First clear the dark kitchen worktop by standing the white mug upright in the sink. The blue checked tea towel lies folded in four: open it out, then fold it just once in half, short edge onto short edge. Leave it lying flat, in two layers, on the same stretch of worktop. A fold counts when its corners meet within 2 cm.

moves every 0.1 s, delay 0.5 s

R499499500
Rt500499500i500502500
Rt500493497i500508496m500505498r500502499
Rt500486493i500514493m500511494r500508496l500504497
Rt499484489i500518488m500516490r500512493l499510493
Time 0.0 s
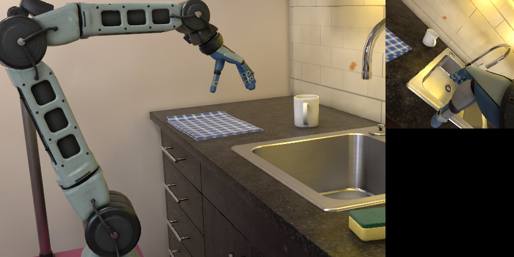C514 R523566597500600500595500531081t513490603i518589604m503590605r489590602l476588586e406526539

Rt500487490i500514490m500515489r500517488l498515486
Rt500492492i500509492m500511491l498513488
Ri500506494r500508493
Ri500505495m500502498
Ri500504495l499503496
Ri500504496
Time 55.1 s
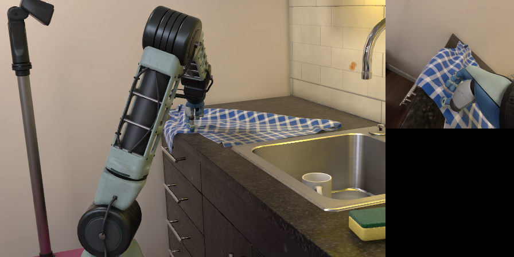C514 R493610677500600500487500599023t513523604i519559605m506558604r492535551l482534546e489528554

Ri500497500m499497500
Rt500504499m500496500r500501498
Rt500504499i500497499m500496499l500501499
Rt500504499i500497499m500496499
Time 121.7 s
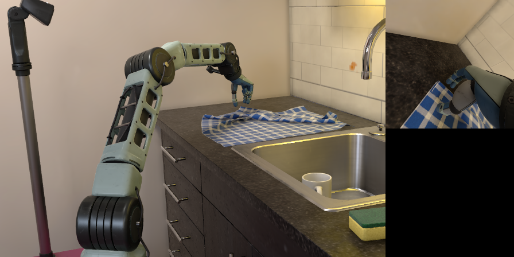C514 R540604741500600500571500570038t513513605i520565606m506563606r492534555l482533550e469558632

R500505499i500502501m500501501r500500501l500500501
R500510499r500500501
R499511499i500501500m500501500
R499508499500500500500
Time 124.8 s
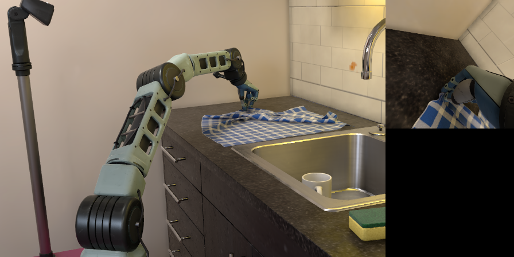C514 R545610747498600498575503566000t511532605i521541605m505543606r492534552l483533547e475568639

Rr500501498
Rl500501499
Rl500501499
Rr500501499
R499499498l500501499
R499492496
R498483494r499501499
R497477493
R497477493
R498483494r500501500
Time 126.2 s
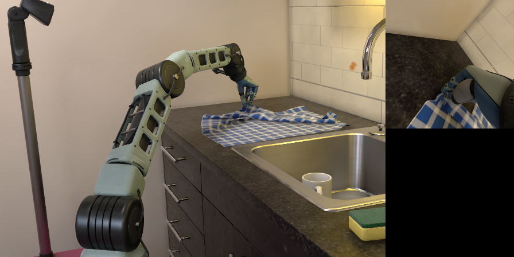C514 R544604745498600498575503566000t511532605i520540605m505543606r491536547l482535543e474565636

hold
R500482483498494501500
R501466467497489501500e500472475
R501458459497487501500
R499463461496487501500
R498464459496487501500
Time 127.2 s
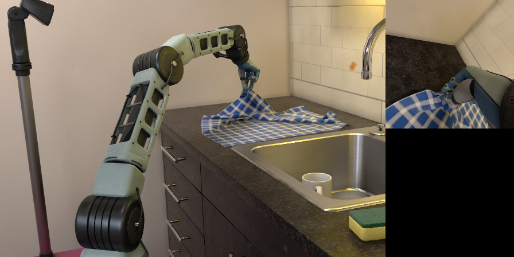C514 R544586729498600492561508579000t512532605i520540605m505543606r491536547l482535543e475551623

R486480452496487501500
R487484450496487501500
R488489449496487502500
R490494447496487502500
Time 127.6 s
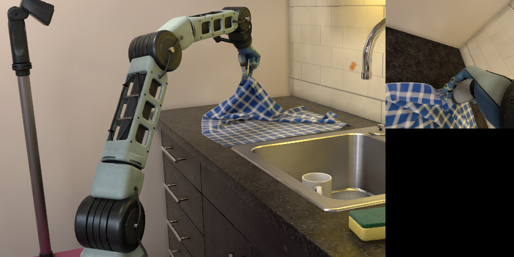C514 R542573709498599486544513589000t512532605i520540605m505543606r491536547l482535543e473539608

R491498447496487501500
R493502448495487501500
R495507448495487502500
R496511448496487502500
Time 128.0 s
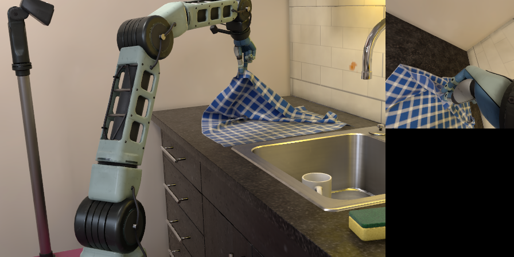C514 R537567687500598480525519595000t512532605i520540605m505543606r491536547l482535543e469529590

R496515450496487501500
R495521452496487501500
R494526455496487501500
R491532461496487501500
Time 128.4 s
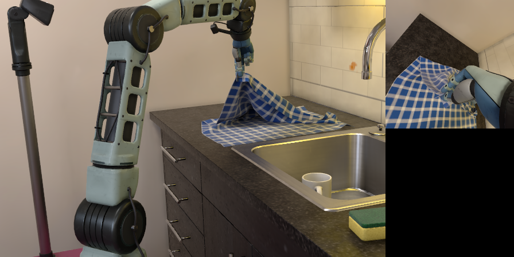C514 R534567667502597475508525597000t512532605i520540605m505543606r491536547l482535543e465524578

R489535468496488501500
R493523481497493501500
hold
hold
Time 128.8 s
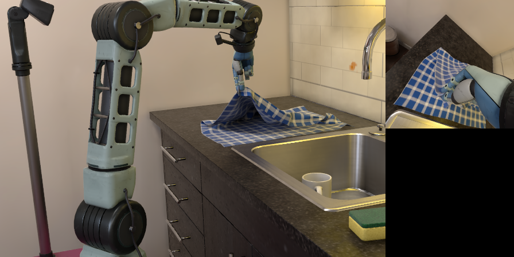C514 R533577643507595470485531594000t512532605i520541605m505543606r491536547l482535543e459521563

hold
R498499500
hold
R499499500
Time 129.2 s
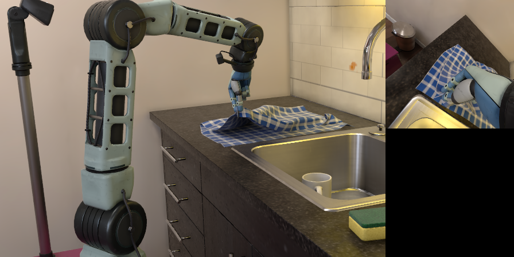C514 R530587634509594467475534591000t512532605i520541605m505543606r491536547l482535543e457520559

hold
hold
hold
R497510488498498499500
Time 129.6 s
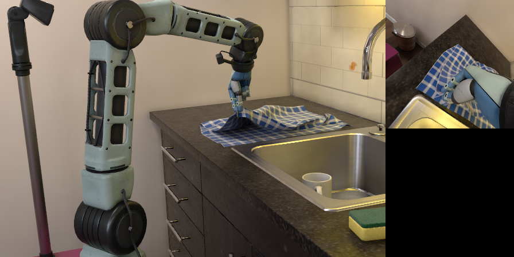C514 R530587634509594467475534591000t512532605i520541605m505543606r491536547l482535543e457520559

R494521477496496499500
R492525478495496499500
R491525485496497498500
R490524494497498499500
R490523500
R490522503499499499500
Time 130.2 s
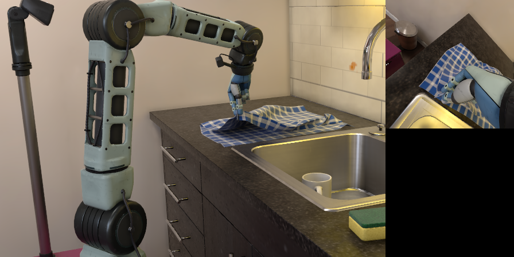C514 R529592629511593465472537589000t512532605i520541605m505543606r491536547l482535543e456520557

R490520504
R494512503
hold
R499500499
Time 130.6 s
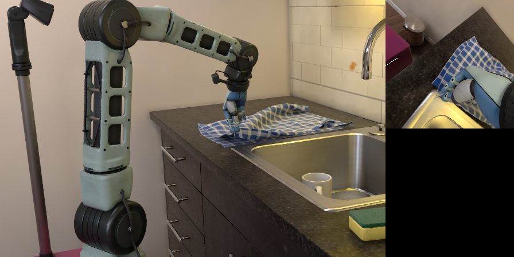C514 R525603625513591461470541586000t512532605i520541605m505543606r491536547l482535543e455520557

hold
hold
hold
R499500502506500502500
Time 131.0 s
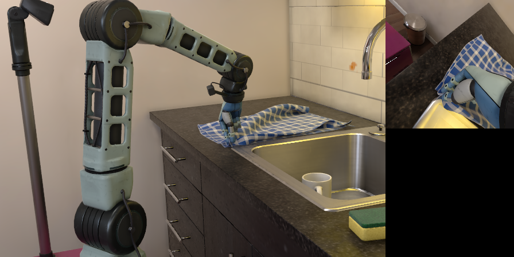C514 R523609627514591460470542585000t512532605i520540605m505543606r491536547l482535543e455520557

R498500504512500504500
R497500504514500505500
R497500505514500505500
R497500505514500505500
R497500505514500505500
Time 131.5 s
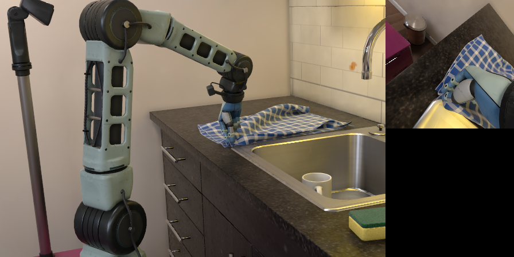C514 R523609627513592464469539587000t512532605i520540605m505543606r491536547l482535543e455520557

R497501504514500505500
R498502502513500504500
R499502500508500503500t502513496i498497499m500496497r500500501l500500501
R500501499503500501500t501506498i499502500m500500499r500499503l501499504
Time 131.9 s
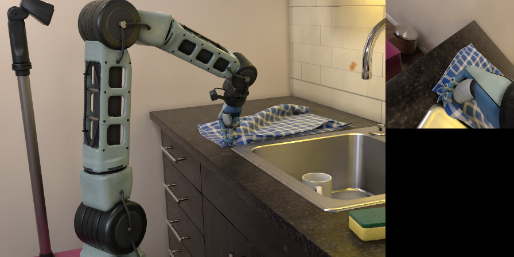C514 R522609630507598481467520592000t512532605i520540605m505543606r491536547l482535543e454520555

R500501498t501497499i500510501m500507499r500497506l501497505
Rt501500499i500505500m500503499r500498506l501498505
R500501498t501494500i500511500m500509500
R500501497t501496500i501509498m500503500l500500502
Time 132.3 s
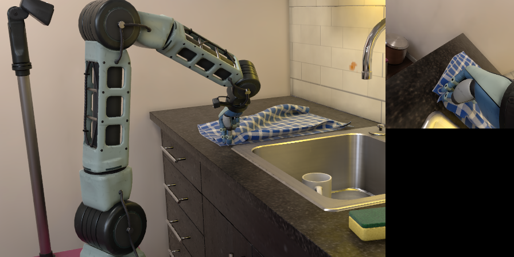C514 R521610632500600501466499594000t512532605i520541605m505543606r491536547l482535543e455520554

R500501497t501490499i500516496m500506500r500500502
R500501497t501494500m500502500
R500500497t501489499i500515498m500505500
R500499497t500489500i500504502m500507500
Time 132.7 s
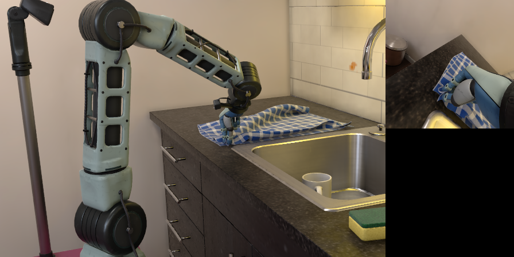C514 R521610631499600502466498594003t512531604i519545606m505549605r492534554l482532549e454519554

R500500497t500493500i500498503m500507500
R500499498t499500501i500502502m500501500
R500495498t500505501i500501501m500495500r500500499
R500491499t500509499i500499500m500492499r500500497l500501498
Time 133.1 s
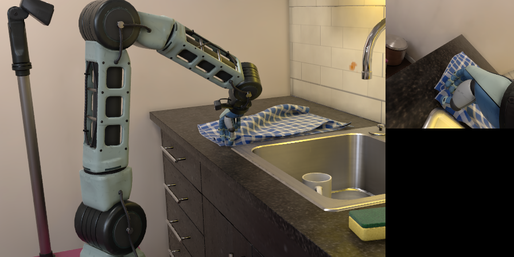C514 R521610630499600502466498594022t513523604i520562602m505554605r492534555l482532550e454519554

R499493500t500511498i500496500m500493499l501500498
Rt499495501i500495500m500505501r500500501l500500501
Rr500500502
hold
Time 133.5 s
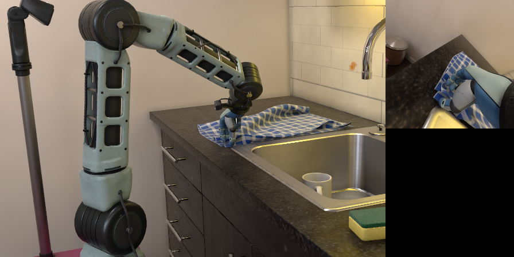C514 R522610629499600502466498594027t513521604i520564605m505557605r492534555l482532550e454519553

Rr500500501
hold
hold
R499499501
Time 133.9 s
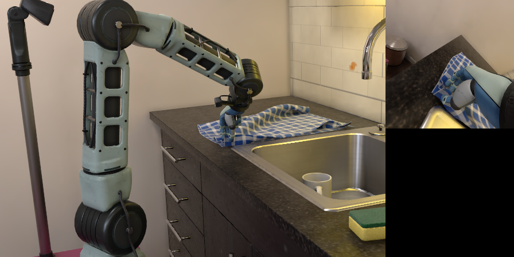C514 R522608629499600502466498594023t512523604i520560605m505557605r492534555l482532549e454519553

hold
hold
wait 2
R496481509t500492500i500508500m500508500
R493466521t500484500i500516500m500516500
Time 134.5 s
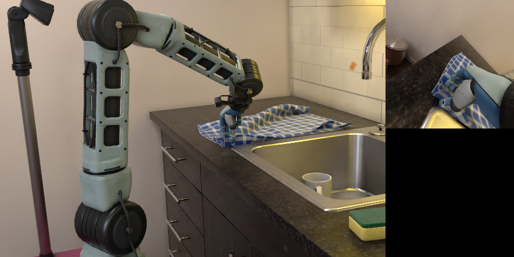C514 R522608629499600502466498594027t512520605i520559605m505559606r492534556l482533550e454519553

R490473533i500515500m500515500
R488487543
R487495548
R487497549500500500500
R487497548
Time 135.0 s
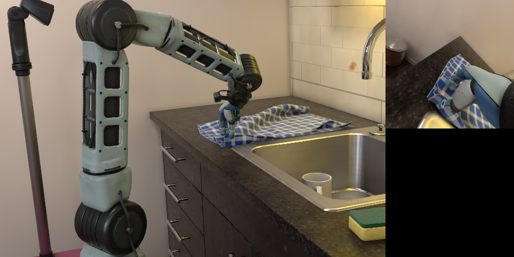C514 R520601634500600502466498594042t512512605i520567606m505567606r492534556l482533550e452519552

R486497548e508504525
R486497548500500499500e507505527
R486498548e507506528
R487498548
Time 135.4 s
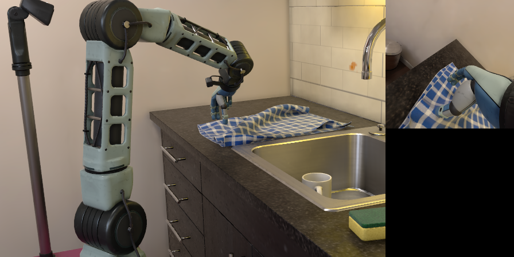C514 R515597654499600501466499594059t512504605i520576605m505576606r492534556l482533550e456520560

R487497544500500500500
R492498527
hold
hold
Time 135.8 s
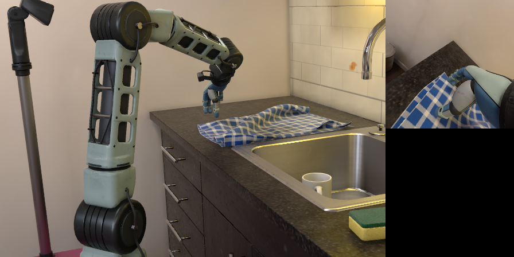C514 R509596675500600500466500594060t512504605i520576605m505576606r492534556l482533550e460522571

R499498499
hold
hold
hold
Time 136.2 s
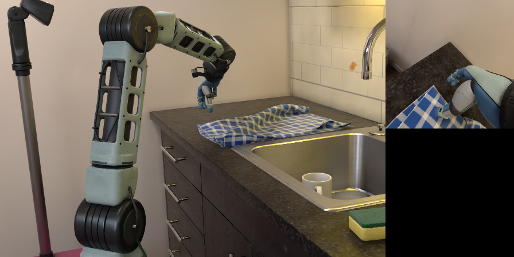C514 R506596687500600500466500594060t512504605i520576605m505576606r492534556l482533550e462524579

R500499498
hold
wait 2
R496514502502500501500
R494529504504500501500
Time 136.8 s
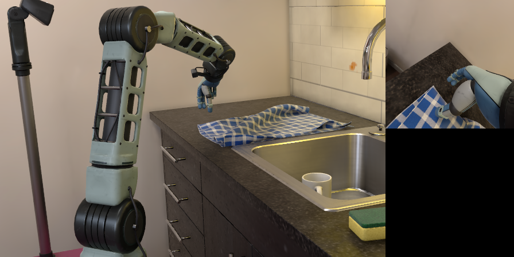C514 R506596687500600500466500594060t512504605i520576605m505576606r492534556l482533550e462524579

R496530503
R498523501
R498516500
R499510499
R499504499
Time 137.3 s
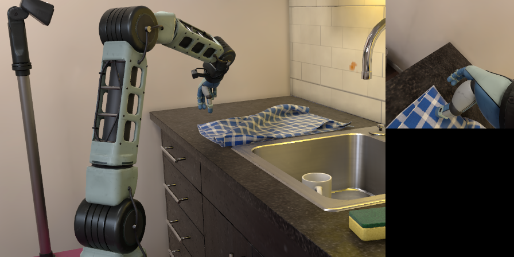C514 R505601688499600502466498594060t512504605i520576605m505576606r492534556l482533550e463525580

Rt501499500
hold
R500502499501500501500
hold
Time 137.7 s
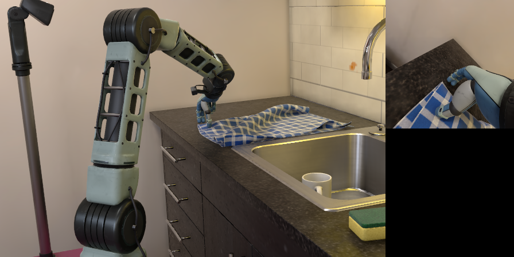C514 R505610689499600504466496594060t512504605i520576605m505576606r492534556l482533550e464525582

hold
R499500500t501499500
R499499500
R497498503t502499500
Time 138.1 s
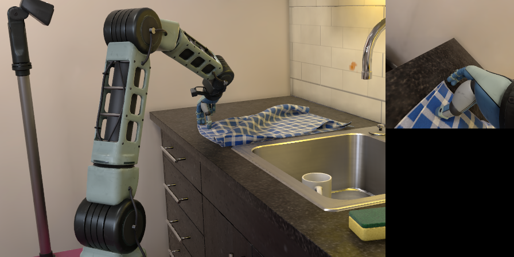C514 R504610689499600503466497594060t512503604i520576605m505576606r492534556l482533550e464526582

R495498507
R494499509
R494499509t499500500
R494499509
R495499509t499501500
R497499505
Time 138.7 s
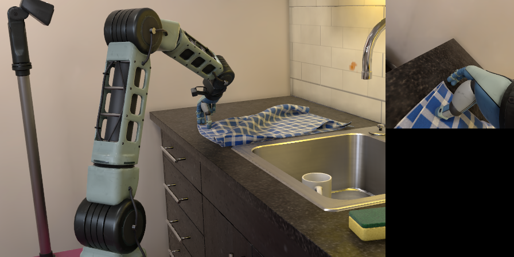C514 R504610690498600504466496594061t513503604i520576605m505576606r492534556l482533550e464526583

R498499501
Rt500502500
hold
hold
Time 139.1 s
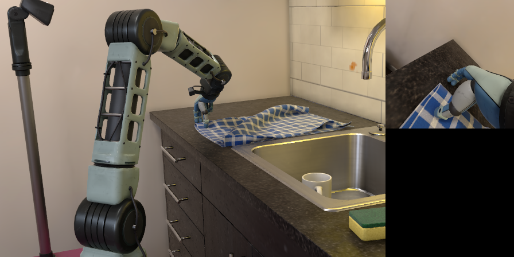C514 R502610694498600504466496594061t513502604i520576605m505576606r492534556l482533550e465527585

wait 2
R497499503
R495499507
R494499509
R494499508t499501501
R494499508
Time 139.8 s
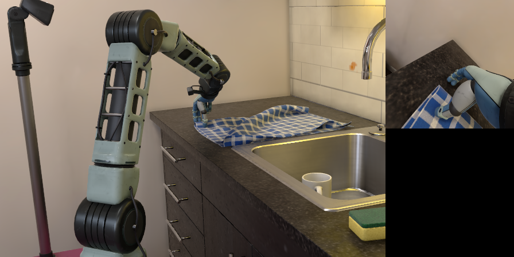C514 R501610695498600504466496594060t513503604i520576605m505576606r492534556l482533550e465527585

R495499508
R496499505
Rt501502500
hold
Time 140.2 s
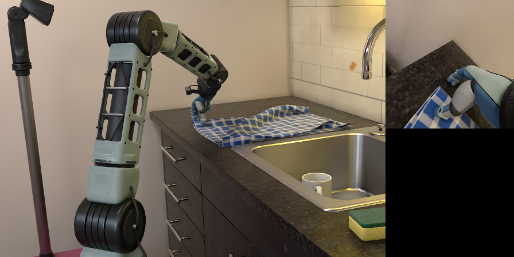C514 R499610698498600504466496594060t512503604i520576605m505576606r492534556l482533550e465527587

hold
Rt501501499
hold
hold
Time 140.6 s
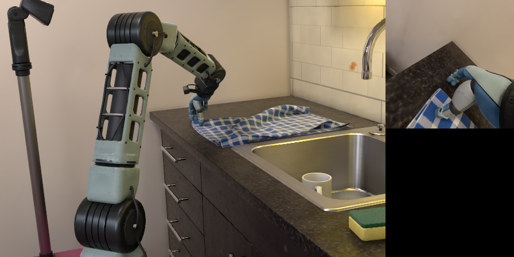C514 R498610701498600504466496594060t512503605i520576605m505576606r492534556l482533550e464528589

Rt501500500
Rt500499500
hold
R499498502
R495498513
R492499523e498507518
R493499517
R497499506
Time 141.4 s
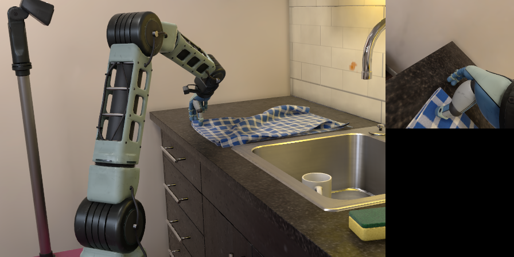C514 R498610701498600504466496594060t513504604i520576605m505576606r492534556l482533550e465528589

hold
hold
hold
hold
